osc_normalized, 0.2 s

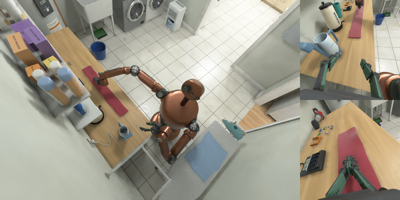R 531 -931 909, 10 -79 -61, -99 0 -17, 0. L 473 -86 1057, 27 -67 -69, -93 0 -37, 82. Camera 778 101 2450, -35 -24 -91, -75 65 11

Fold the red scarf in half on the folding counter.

[-0.002, -0.158, 0.000, 0.000, 0.000, 0.000, 1.00, 0.000, 0.000, 0.000, 0.000, 0.000, 0.000, -0.20]
